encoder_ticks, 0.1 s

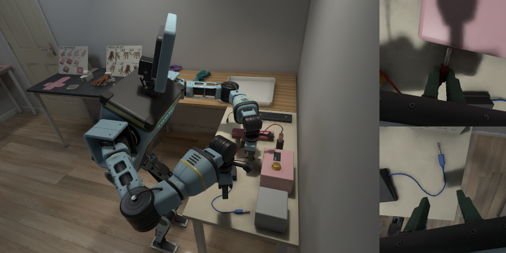R joints 120 46 -82 107 -87 98 -138, 494 -218 942, 0 0 -100, 33 -94 0, 50. L joints 112 21 -86 85 81 -90 65, 554 77 846, 2 0 -100, 1 -100 0, 13. Torso joints 369. Base. Camera 643 -763 1649, -35 74 -58, 93 35 -11
3419,2573,1112,3271,1059,3159,482,50,3317,2283,1070,3020,2970,1023,2785,13,369,0,0,2048

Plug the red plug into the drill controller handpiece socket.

3419,2573,1112,3270,1059,3159,481,50,3311,2283,1073,3001,2978,1025,2765,0,369,0,0,2048
